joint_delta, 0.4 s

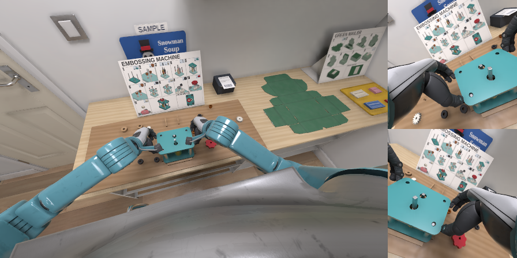R joints 14 23 -41 131 1 -90 60, 378 -87 134, 2 24 -97, 99 -12 -1, 50, tips 15 14 125, 23 79 125, 6 79 125. L joints 31 35 -60 131 9 -88 80, 379 84 134, 2 -25 -97, -99 -11 1, 50, tips 16 -14 124, 24 -79 125, 6 -80 125. Torso joints 382. Base. Camera 112 -17 624, 52 -13 -85, -24 -97 0

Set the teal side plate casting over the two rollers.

R493496493487490521506504t511497500i502503501m500500500 L492493493488489517504506t509505500i502496500m500499501 B500500500
